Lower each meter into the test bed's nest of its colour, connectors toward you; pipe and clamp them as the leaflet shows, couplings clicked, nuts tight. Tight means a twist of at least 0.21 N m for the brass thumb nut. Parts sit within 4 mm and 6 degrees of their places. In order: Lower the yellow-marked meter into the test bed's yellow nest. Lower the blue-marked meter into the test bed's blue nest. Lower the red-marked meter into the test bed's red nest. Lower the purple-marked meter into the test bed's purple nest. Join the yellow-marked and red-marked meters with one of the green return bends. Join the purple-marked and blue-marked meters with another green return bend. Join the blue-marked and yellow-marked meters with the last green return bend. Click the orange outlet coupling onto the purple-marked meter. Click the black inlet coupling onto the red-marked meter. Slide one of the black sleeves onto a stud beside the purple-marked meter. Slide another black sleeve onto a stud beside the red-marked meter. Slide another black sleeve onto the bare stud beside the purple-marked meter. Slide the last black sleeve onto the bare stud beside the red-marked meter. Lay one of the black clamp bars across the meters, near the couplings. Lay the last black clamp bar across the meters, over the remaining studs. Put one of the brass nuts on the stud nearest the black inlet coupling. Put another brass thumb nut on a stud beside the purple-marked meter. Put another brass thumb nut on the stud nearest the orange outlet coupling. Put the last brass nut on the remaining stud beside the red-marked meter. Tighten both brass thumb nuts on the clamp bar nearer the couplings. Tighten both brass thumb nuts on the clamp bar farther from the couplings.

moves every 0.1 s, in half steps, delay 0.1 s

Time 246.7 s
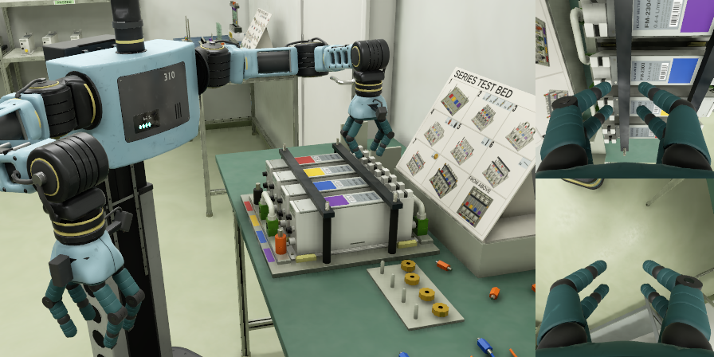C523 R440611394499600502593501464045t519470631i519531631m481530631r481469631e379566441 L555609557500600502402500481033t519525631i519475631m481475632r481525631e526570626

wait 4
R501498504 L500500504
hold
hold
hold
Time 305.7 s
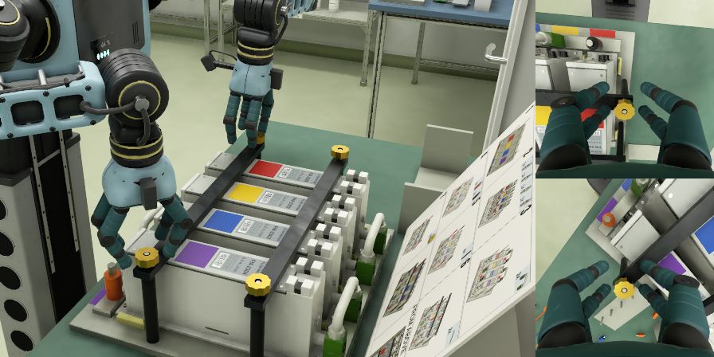C529 R466620416494600507580501560039t519472631i519528631m481528631r481472631e393567392 L494618502492600502508498600039t519528631i519473631m481472631r481528631e516572577

R489498482499346502500 L506498482498344499500
R493498482499344502500 L511498486498344499500
R496498482499344502500 L514498488497344500500
R500500483500344500500 L517500490497346500500e499498504
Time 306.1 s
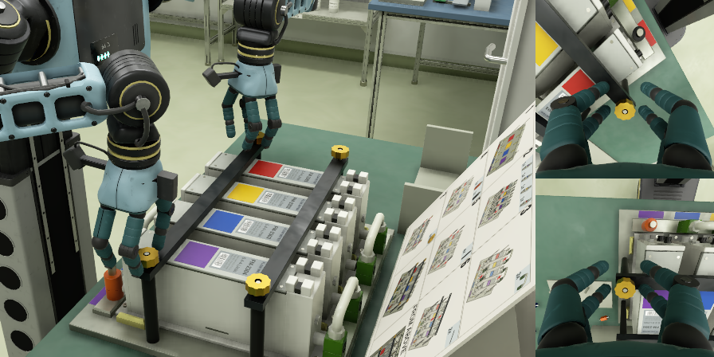C529 R465620415491600501520501598039t519472631i519528631m481528631r481472631e394567392 L496618499493600496439499580039t519528631i519473631m481472631r481528631e516572577

R506500482500346500500 L519500494498346499500
R509498484500346500500 L518500499500346500500
R512498487498346499500 L518500503500344500500
R516498489498344499500 L518500506498344499500
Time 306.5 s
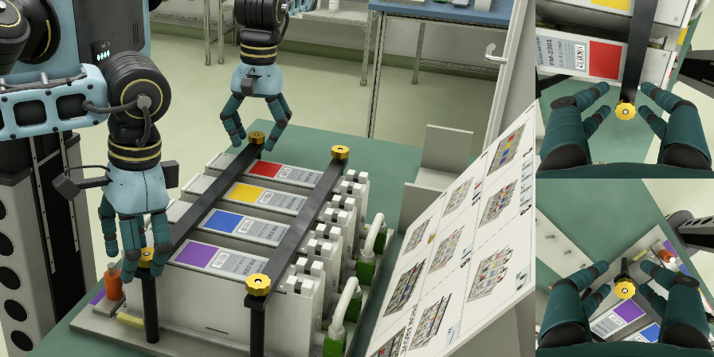C529 R465620414493600494441500581039t519472631i519528631m481528631r481472631e394567392 L500618498498600492400499509039t519528631i519473631m481472631r481528631e516572578

R519498494498344499500 L519500512498344499500e500498500
R520498497498352499500 L516498515498352499500
R514498501498392499500 L510498513498392499500
R506498502498436499500 L506498509500436500500
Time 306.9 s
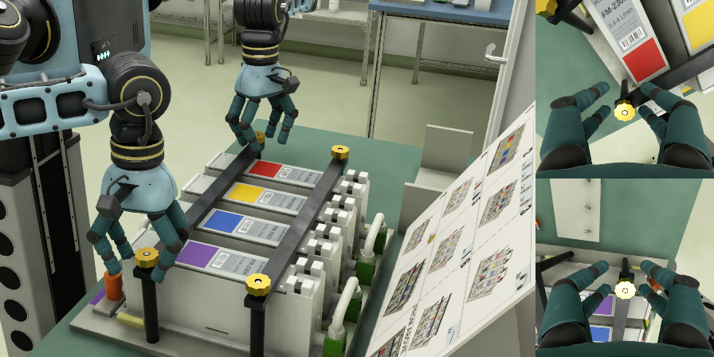C529 R466620412501600491400501502039t519472631i519528631m481528631r481472631e394567392 L504618501505600493433499426039t519528631i519473631m481472631r481528631e515572578

hold
hold
R499498502500498500500 L498500503
hold
